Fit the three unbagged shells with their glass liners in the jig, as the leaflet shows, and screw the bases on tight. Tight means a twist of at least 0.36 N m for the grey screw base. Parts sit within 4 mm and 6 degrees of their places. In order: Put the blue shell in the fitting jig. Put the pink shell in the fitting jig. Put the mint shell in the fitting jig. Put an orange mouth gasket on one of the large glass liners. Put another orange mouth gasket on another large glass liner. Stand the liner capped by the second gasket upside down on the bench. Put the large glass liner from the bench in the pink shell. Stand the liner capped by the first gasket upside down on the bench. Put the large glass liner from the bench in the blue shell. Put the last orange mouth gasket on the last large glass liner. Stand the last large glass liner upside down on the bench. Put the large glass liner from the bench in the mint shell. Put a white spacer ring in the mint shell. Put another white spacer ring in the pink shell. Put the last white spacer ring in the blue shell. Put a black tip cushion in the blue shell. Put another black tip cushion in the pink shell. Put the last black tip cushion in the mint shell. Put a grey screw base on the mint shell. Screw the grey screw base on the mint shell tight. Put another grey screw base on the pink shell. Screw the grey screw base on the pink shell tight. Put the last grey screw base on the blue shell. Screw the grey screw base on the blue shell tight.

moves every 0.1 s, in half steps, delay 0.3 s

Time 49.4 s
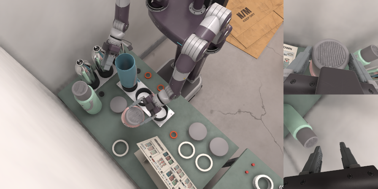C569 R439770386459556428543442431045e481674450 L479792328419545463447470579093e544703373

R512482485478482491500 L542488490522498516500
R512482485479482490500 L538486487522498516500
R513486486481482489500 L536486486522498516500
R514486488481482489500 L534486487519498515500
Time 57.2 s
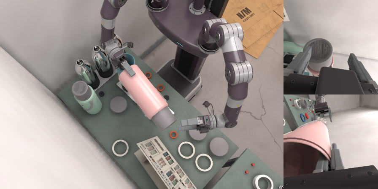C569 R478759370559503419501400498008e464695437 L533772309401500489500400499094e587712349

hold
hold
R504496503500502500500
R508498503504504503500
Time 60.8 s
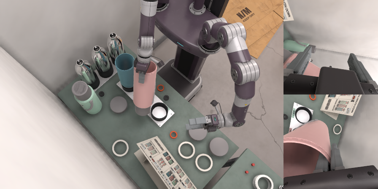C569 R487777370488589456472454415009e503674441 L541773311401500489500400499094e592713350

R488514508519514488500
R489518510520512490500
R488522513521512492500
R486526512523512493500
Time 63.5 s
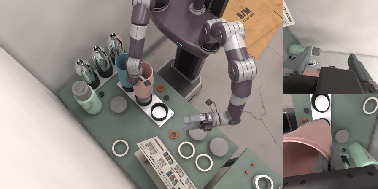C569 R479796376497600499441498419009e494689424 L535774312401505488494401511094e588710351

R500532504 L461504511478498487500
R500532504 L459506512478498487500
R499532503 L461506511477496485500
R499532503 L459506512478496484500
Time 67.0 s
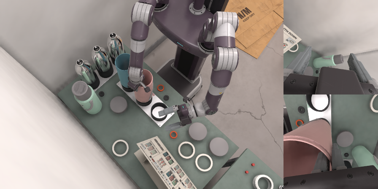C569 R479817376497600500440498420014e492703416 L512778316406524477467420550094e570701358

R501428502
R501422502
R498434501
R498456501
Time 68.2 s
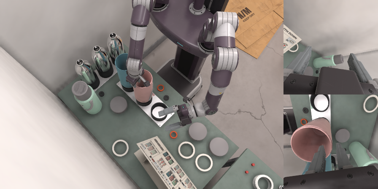C569 R479797376497600500440498420029e494690423 L512778316406524477467420550094e570701358

hold
hold
R498494505500496500500 L494498505496500497500
R497490511500492500506 L485496505492500493500
R493482517499486498500 L473496509486502487500
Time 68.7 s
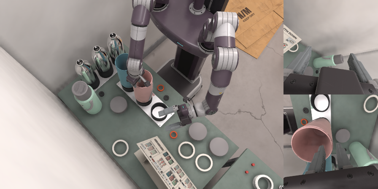C569 R479797376497600500440498420029e494690423 L512778316406524477467420550094e570701358

R491476522501482497500 L462496513482502482500
R489474526501480497500 L454498515481502480500
R487474527501478497500 L450498517479504481500
R485476528502478499500 L448498517479504481500
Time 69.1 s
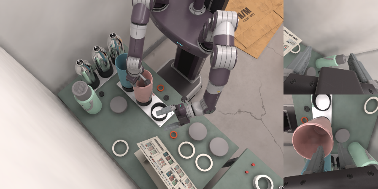C569 R478796377497600499445498416035e494688425 L509778317407528476463425555094e568699360

R483476529502480499504 L447500520481504480500
R482476531502480499500 L447500523482504482500
R482476531502480499500 L444500526480506483500
R482478531502480499500 L441500530480506483500
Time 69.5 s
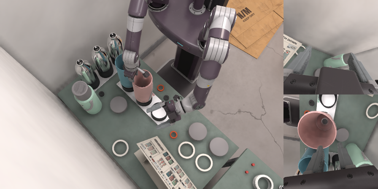C569 R476791382499600500457499410035e492684430 L499778319410536474456438565094e560695366

R481480532500480500505 L438502532480508483500
R482482534500482500500 L437504535480508483500
R482482536502482499500 L433504536480508483500
R482484534502482499500 L432506539480508483500
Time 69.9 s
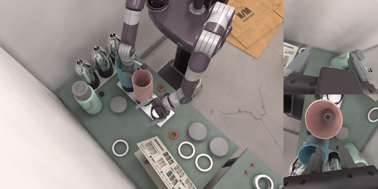C569 R472786389500600500474500404039e491679435 L485778324415545471451456575094e552693372

R482488534502482499500 L433508541481508485500
R481490537500482500500 L432510544484508486500
R479492538501484502505 L433510545486510489500
R477492539501484502500 L433508545487510493500
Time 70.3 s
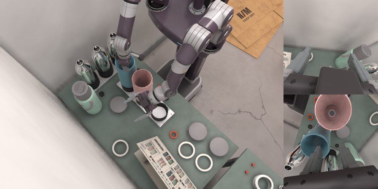C569 R468782395500600501486501401044e489676440 L472780330419550469451472583094e543693378

R476490541501484502497 L435508544490510494500
R474490542501482502500 L435510544493510495500
R475490544501482502500 L438512545495510496500
R475492544501484502500 L440514544495510496500
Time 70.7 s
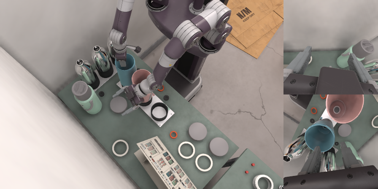C569 R462780403500600501500501400049e488673445 L456782340422554468456488589094e535696384

R474492545501484502500 L440516544495512498500
R472494546501484502500 L442520545495510498500
R472494546501484502500 L444522544496510497500
R474494549501484502500 L447526545496510497500
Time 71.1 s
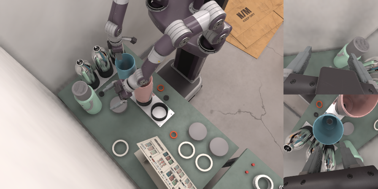C569 R457779413499600500513500401046e486671451 L441786350422556472462494592094e527701389

R474494549501486502500 L448526542497508499500
R472494550499486503500 L449530544497506499500
R471494553500484504500 L451532545497506499500
R469494554500484504500 L453536544498506501500
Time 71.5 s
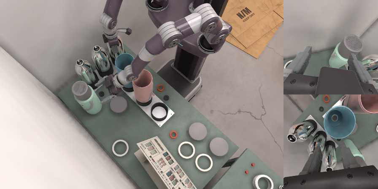C569 R450778423498600500526500403046e484669457 L428791360422557476469498595094e519708392

R469494554502486504500 L451536541500506500500
R468496552502488504500 L455540539500506500500
R469496549499488503500 L459540534501506502500
R479498538499490503500 L472530525
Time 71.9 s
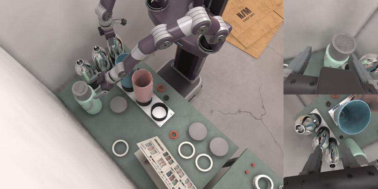C569 R443777434496600498537500407046e483667463 L417798369421558479474500596094e512718397

R488498524501494502500 L484518517
R497498511 L495506507
R501498502501500502500
hold
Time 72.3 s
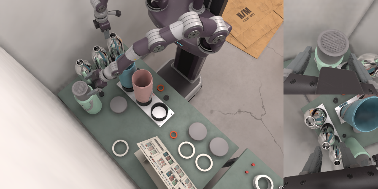C569 R437777444495600497545500411046e481667468 L408807377421558482477499597094e507730400

hold
hold
hold
L504498498
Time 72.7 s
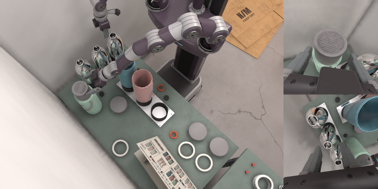C569 R436777445494600498546501411046e480667468 L407808378420558482477499597094e506731400

R505498497 L504500495
hold
R504498498
hold
hold
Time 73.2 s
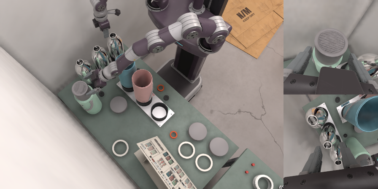C569 R436777445494600498546501411046e480667468 L407808377420558482477499597094e506732400

L500498500
L496498497
L494500496
L488500495
L486500494
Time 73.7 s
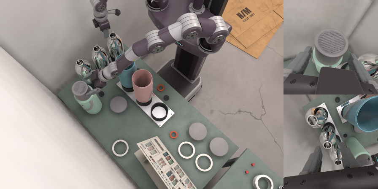C569 R436777445494600498546501411046e480667468 L406809377421558482477499597094e506732400

L484498495
L484498495
L482498496
L485496497
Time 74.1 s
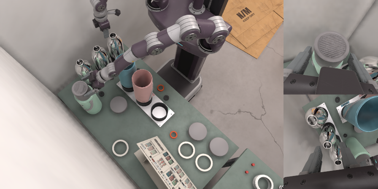C569 R436777445494600498546501411046e480667468 L403809376421558482477499597094e505735400

L486496498
L490496498
L495498498
hold
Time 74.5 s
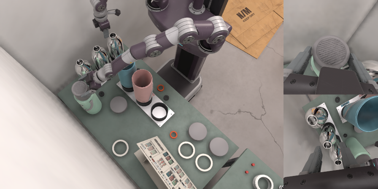C569 R436777445494600498546501411046e481667468 L399809375421558482477499597094e503739399

L502496499
hold
hold
L503498501501500502460
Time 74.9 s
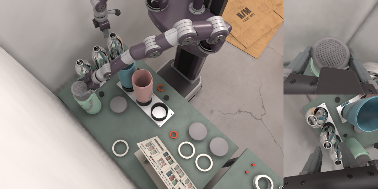C569 R436777445494600498546501411046e481667468 L397809375421558482477499597094e503742399

L503498501501500502460
L504498500500500500490
L503498501500502500490
L503498501500502500490
L504498500500500500500
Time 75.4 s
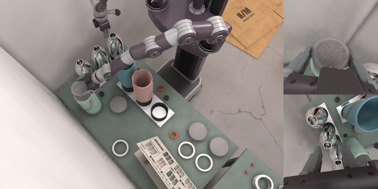C569 R436777445494600498546501411046e480667468 L397809375420557482477499597093e502741399

hold
hold
L503498501
hold
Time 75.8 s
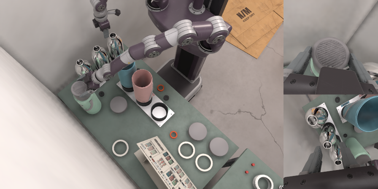C569 R436777445494600498546501411046e480667468 L397809375420557482478499597093e502740399

hold
R498498496499498503500 L505490502
R492496493497496508500 L508480503e505488502
R484496490496492513500 L510460502
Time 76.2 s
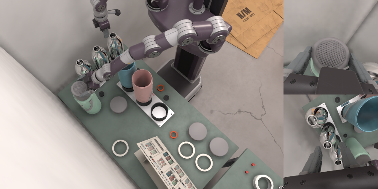C569 R436777445494600498546501411046e480667468 L397809375420557482478499597093e502740399

R476496488494488519500 L515448503
R469496484493486522500 L522450500
R467494483491486522500 L525460496
R467492483491486522500 L529474490
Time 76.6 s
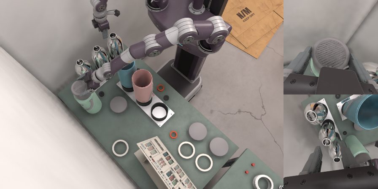C569 R433776443489599496548502413046e481667468 L398806375421558482477499597093e503737399

R467490483492486524500 L530480485500498500500
R469488482493488526500 L535484480498496501500
R469486484493488526500 L539484476498494501500
R469484484493486526500 L543486469500494500500
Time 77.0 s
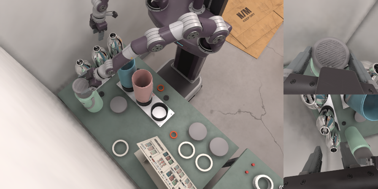C569 R426776440475596488557505418046e481667468 L403798374420558482477499597093e505726399

R470482486494488523500 L544486467500494500500
R470480486495488525500 L546488463498494501500
R472478485496488527500 L550490461498492501500
R476476488496488527500 L552490462500492500500
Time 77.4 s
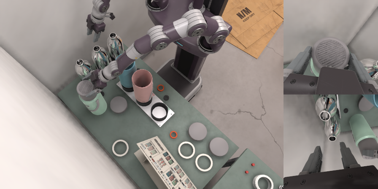C569 R418774436460589480563512423046e481668468 L411795369421558479474500597093e509719397

R478474489496490527500 L552492460500492500500
R481476489496492522500 L544492464500492500500
R483478493497494520500 L536492470500492500500
R484478495498494519500 L534492474500494500500
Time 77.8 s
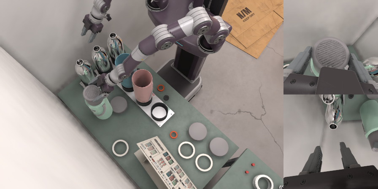C569 R412770433447580472567520429046e486673471 L421794361423558474469501595093e514714394

R483478493499494521500 L539492471501494502500
R483476489498490523500e494498496 L549492468501492502500e529492490
R486480487499488521500 L550488466501492502500
R489484483501486520500e479494490 L548488466501492502500
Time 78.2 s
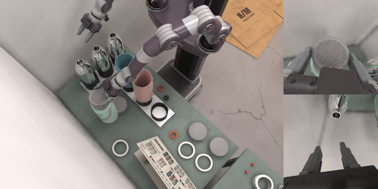C569 R407766431437570467567529432046e490678473 L429793354424558471464501593093e518710391

R491488478505482518500 L545488470504492503500
R491488473505480518500e476496488 L546488472506492504500
R495490473506480517500 L548486471507492505500e528486485
R497488472506478517500e479498490 L549482468507492505500
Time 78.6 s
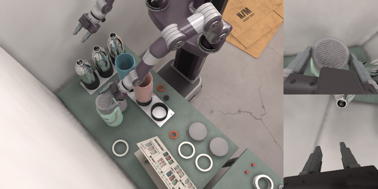C569 R404762428430560462568539438046e488677472 L439791347425558467459499591093e524707388

R501492470505476515500 L550486470510492506500e528488484
R502490468506476517500 L547484469511490508500
R507496470507476514500 L550494470512490505500
R507492470507476514500 L545484466511490508500
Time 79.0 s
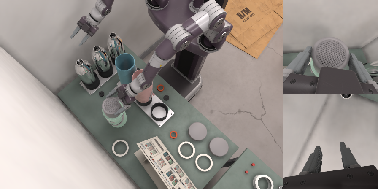C569 R402760422430554453571551451046e484677470 L449789341425557466454492589093e529702385

R510494472505476515500 L544486468512490510500
R511494474505476513500 L546488472512492510500
R512494476503476514500 L547486474513492509500
R513494478503476514500 L544484473513490509500
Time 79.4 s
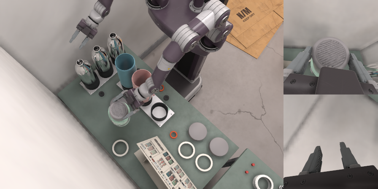C569 R402759416433549445572560465046e481678469 L458787335425557467450483585093e535699381

R515494477502476513500 L541484475513492509500
R517494476500476513500 L536482475513492512500
R519494475500476513500 L536484477514492511500
R520494474500476513500 L534484478513494509500
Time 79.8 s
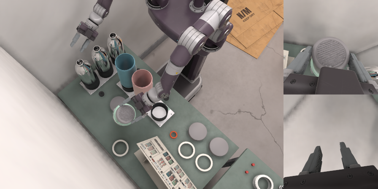C569 R404758409439544434570570482046e479680468 L468785328423555468446469578093e540696376

R522494473501476515500 L533484481512494510500
R522494473501476515500 L531484482512494510500
R523494475498476514500 L528482484514494511500
R526496476498476514500 L527480486515494512500
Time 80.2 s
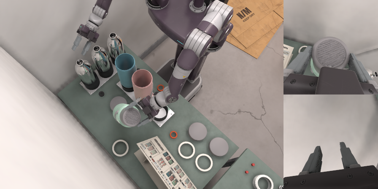C569 R408757403448539424564576495046e477681467 L476782323420553470445457571093e545694372

R526496476498476514500 L527480486514494513500
R526494476498478514500 L524478485514496513500
R527494477497478515500 L524478485514496515500
R529496478497476515500 L525478487517496516500
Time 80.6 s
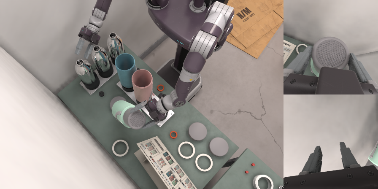C569 R412756397458533416555583505046e475683466 L482778320418549472446445563093e549692369

R531496482496476513500 L523478488517496516500e521506489
R535498484497476513500e485508492 L523480488515496517500
R538498487497476513500 L523482488514496515500e518510486
R538498487496474513500 L523484488514498515500
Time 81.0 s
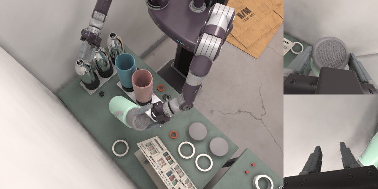C569 R418756391469528409544589513046e474685465 L487774317413544476451432554093e554691366

R540502491495474512500 L524486490515498517500
R539496493494474510500 L524482490515498517500
R541498497494474510500 L523488493514500515500
R541498497494474510500 L523488493514502515500
